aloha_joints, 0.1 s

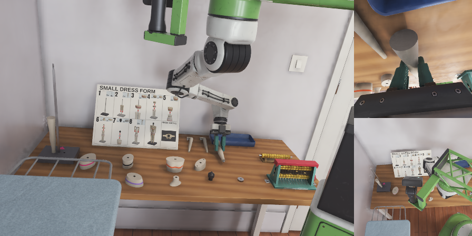R joints 28 62 108 84 89 84 -63, 448 -392 33, -32 40 -86, -79 -62 0, 23. Torso joints 459. Base. Camera -2 776 683, 48 -79 -38, -82 -56 10
[0.489, 1.083, 1.886, 1.472, 1.545, 1.465, -1.105, 0.25, 0.459, 0.000, 0.000, 0.000]

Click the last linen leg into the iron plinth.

[0.434, 1.131, 1.875, 1.583, 1.524, 1.488, -1.171, 0.00, 0.459, 0.000, 0.000, 0.000]
